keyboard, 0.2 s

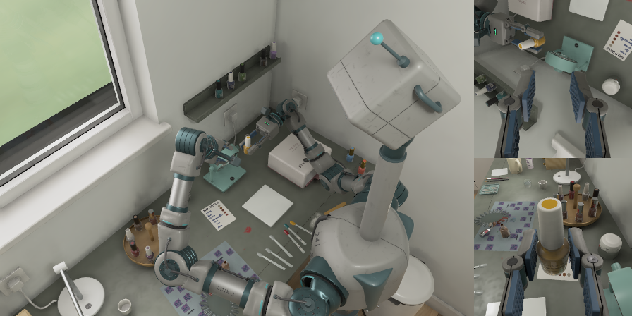R 35 1118 1046, -69 25 -67, -70 1 72, 29. L -42 936 851, 35 78 52, -46 63 -63, 35. Base. Camera 1402, 0 75 66, 100 0 0

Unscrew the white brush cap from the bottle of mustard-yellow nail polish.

R> a10 f10 s33 q8 x29 L> d7 f25 w11 k3 e10 j8
